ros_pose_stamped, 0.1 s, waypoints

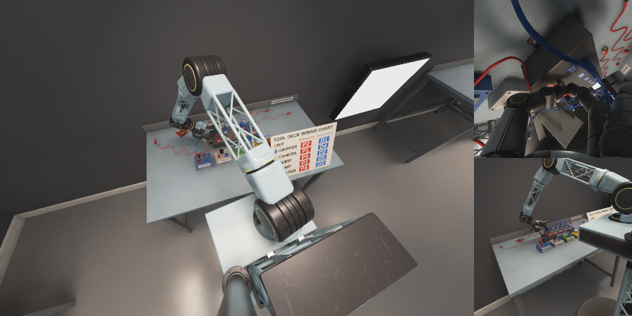R 709 38 930, -20 -67 -71, 62 -65 44, 5, tips 0 8 163, 30 125 156, 0 37 181, -30 127 155. Camera 3 176 1790, 49 -21 -85, -40 -92 0
pose: {position: {x: 0.7085, y: 0.0377, z: 0.9304}, orientation: {x: 0.883, y: 0.277, z: -0.211, w: 0.315}}
gripper: {position: 0.0055}
thumb: {thumb_x: 0.0000, thumb_y: 0.0083, thumb_z: 0.1630}
index: {index_x: 0.0303, index_y: 0.1253, index_z: 0.1565}
middle: {middle_x: 0.0000, middle_y: 0.0371, middle_z: 0.1807}
ring: {ring_x: -0.0303, ring_y: 0.1267, ring_z: 0.1551}

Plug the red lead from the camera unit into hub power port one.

pose: {position: {x: 0.7082, y: 0.0369, z: 0.9287}, orientation: {x: 0.884, y: 0.274, z: -0.210, w: 0.316}}
gripper: {position: 0.0000}
thumb: {thumb_x: 0.0000, thumb_y: 0.0122, thumb_z: 0.1604}
index: {index_x: 0.0303, index_y: 0.1267, index_z: 0.1550}
middle: {middle_x: 0.0000, middle_y: 0.0260, middle_z: 0.1782}
ring: {ring_x: -0.0303, ring_y: 0.1262, ring_z: 0.1557}
